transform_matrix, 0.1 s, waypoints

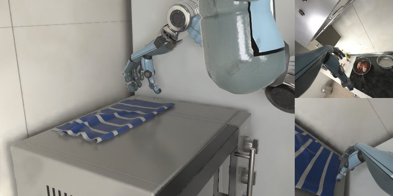R 314 -776 1321, -14 1 -99, 57 -82 -9, 78, tips 16 40 128, 25 133 127, 6 135 127, -11 133 122, -27 135 107. L 514 -19 1519, 0 0 -100, -100 0 0, 108, tips 16 -23 126, 25 -155 127, 7 -155 127, -11 -156 122, -28 -156 103. Camera 485 45 1523, -21 -94 -27, -98 22 -2
right matrix: 0.808 0.572 -0.140 0.314 0.579 -0.816 0.010 -0.776 -0.109 -0.089 -0.990 1.321; gripper: 0.078; thumb: 0.016 0.040 0.128; index: 0.025 0.133 0.127; middle: 0.006 0.135 0.127; ring: -0.011 0.133 0.122; little: -0.027 0.135 0.107
left matrix: 0.002 -1.000 -0.001 0.514 -1.000 -0.002 -0.001 -0.019 0.001 0.001 -1.000 1.519; gripper: 0.108; thumb: 0.016 -0.023 0.126; index: 0.025 -0.155 0.127; middle: 0.007 -0.155 0.127; ring: -0.011 -0.156 0.122; little: -0.028 -0.156 0.103

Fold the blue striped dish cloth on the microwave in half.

right matrix: 0.808 0.573 -0.139 0.318 0.579 -0.815 0.005 -0.778 -0.110 -0.084 -0.990 1.319; gripper: 0.062; thumb: 0.016 0.050 0.127; index: 0.025 0.128 0.127; middle: 0.007 0.130 0.127; ring: -0.011 0.129 0.122; little: -0.027 0.132 0.106
left matrix: 0.002 -1.000 -0.001 0.514 -1.000 -0.002 -0.001 -0.018 0.001 0.001 -1.000 1.519
